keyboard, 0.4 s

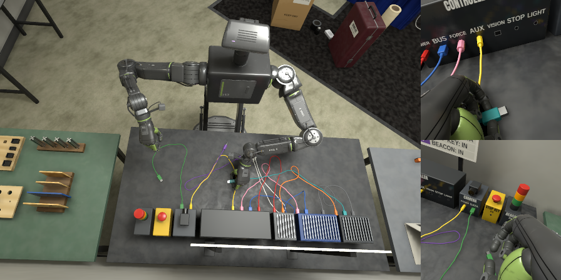R -171 1028 419, 38 93 -4, -8 -1 -100, 4, tips 17 33 106, 18 61 108, 6 44 74, -10 40 66, -21 39 59. L 185 1262 303, -37 93 -5, -16 -1 99, 5, tips 18 -32 106, 19 -60 108, 6 -43 71, -10 -40 63, -21 -39 56. Base. Camera 1258, 5 92 40, 100 -6 0

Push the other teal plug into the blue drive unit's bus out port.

L> a12 r1 s2 x5 thumb -1 4 2 index -1 -4 3 middle 0 0 -4 ring 0 0 -3 little 0 0 -3
